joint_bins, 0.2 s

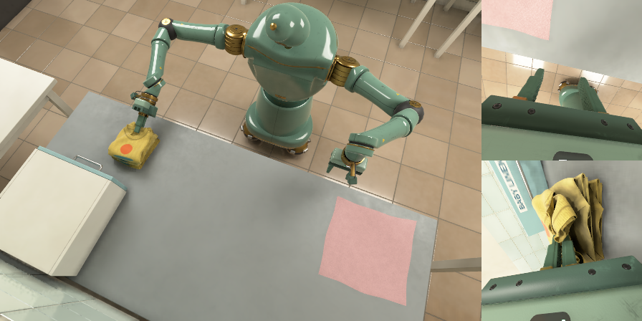R joints 123 85 -101 107 -143 31 -47, 694 -468 64, 93 3 -36, -36 2 -93, 4. L joints 138 57 -93 94 149 -130 85, 591 341 109, 6 0 -100, 0 -100 0, 60. Torso joints 79. Base. Camera 1045 160 1060, -35 -16 -92, -38 92 -2

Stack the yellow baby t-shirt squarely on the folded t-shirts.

126 129 128 126 127 123 130 2 128 128 128 128 128 128 128 140 128 128 128 128
